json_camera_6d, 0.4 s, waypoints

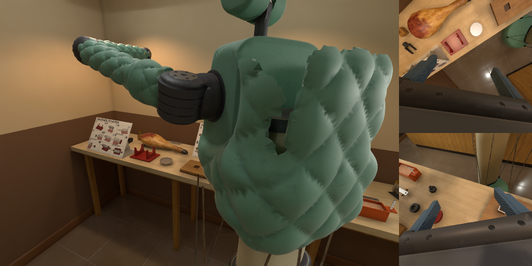R 358 63 1214, 16 81 -57, -97 4 -22, 110. L -360 -336 1295, 4 94 35, 35 31 -88, 110. Base. Camera 695, 3 -95 -32
{"right": {"position": [0.358, 0.063, 1.214], "rotation": [0.156, -0.591, -0.792, -0.975, 0.039, -0.220], "gripper": 0.110}, "left": {"position": [-0.360, -0.336, 1.295], "rotation": [0.935, -0.162, 0.316, 0.352, 0.311, -0.883], "gripper": 0.110}, "base": [0.000, 0.000, 0.000]}

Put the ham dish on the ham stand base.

{"right": {"position": [0.358, 0.063, 1.213], "rotation": [0.156, -0.591, -0.792, -0.975, 0.038, -0.221], "gripper": 0.110}, "left": {"position": [-0.360, -0.336, 1.295], "rotation": [0.935, -0.162, 0.316, 0.352, 0.311, -0.883], "gripper": 0.110}, "base": [0.023, 0.031, -0.014]}
